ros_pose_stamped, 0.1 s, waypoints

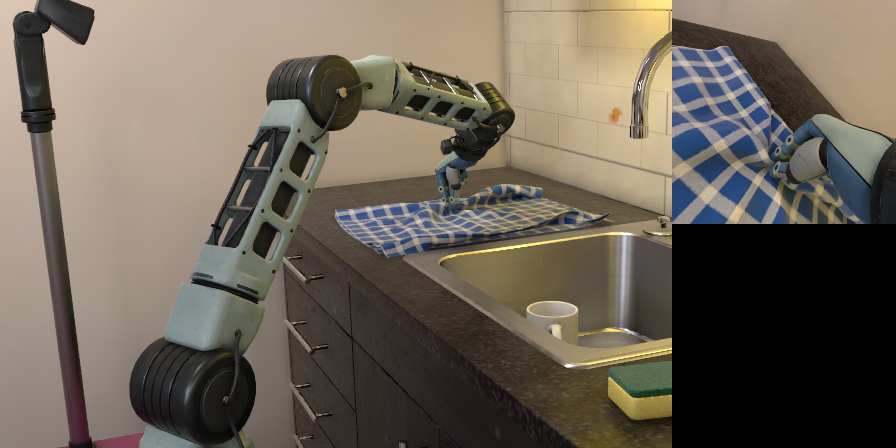R 840 356 932, 0 1 -100, -16 99 1, 0, tips 13 30 105, 20 40 105, 6 41 106, -8 34 49, -18 34 44. Camera 120 -1283 1328, 28 93 -23, 95 -30 -6
pose: {position: {x: 0.8405, y: 0.3564, z: 0.9323}, orientation: {x: 0.082, y: -0.997, z: -0.003, w: 0.000}}
gripper: {position: 0.0000}
thumb: {thumb_x: 0.0126, thumb_y: 0.0303, thumb_z: 0.1053}
index: {index_x: 0.0199, index_y: 0.0395, index_z: 0.1047}
middle: {middle_x: 0.0061, middle_y: 0.0409, middle_z: 0.1056}
ring: {ring_x: -0.0080, ring_y: 0.0338, ring_z: 0.0486}
little: {little_x: -0.0178, little_y: 0.0337, little_z: 0.0436}

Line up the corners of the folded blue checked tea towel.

pose: {position: {x: 0.8391, y: 0.3597, z: 0.9450}, orientation: {x: 0.086, y: -0.996, z: -0.004, w: 0.000}}
gripper: {position: 0.0008}
thumb: {thumb_x: 0.0135, thumb_y: 0.0472, thumb_z: 0.0995}
index: {index_x: 0.0175, index_y: 0.0328, index_z: 0.1024}
middle: {middle_x: 0.0046, middle_y: 0.0344, middle_z: 0.1022}
ring: {ring_x: -0.0081, ring_y: 0.0345, ring_z: 0.0478}
little: {little_x: -0.0176, little_y: 0.0340, little_z: 0.0431}
